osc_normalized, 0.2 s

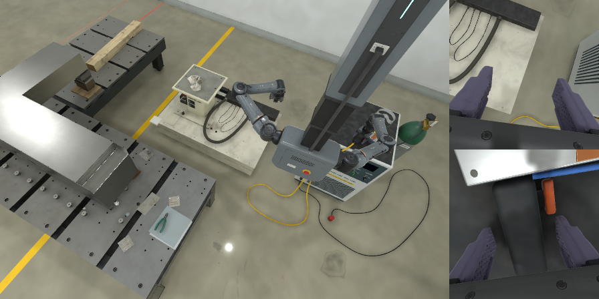R 606 -447 357, 11 -6 -99, -47 -88 0, 75. L 530 301 539, 55 6 -84, 12 -99 0, 76. Base. Camera -913 204 1944, 50 16 -85, 40 -91 6

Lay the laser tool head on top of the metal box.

[0.000, 0.000, 0.000, 0.000, 0.000, 0.000, 0.26, 0.000, 0.000, 0.000, 0.000, 0.000, 0.000, -0.61, 0.000, 0.000, 0.000]
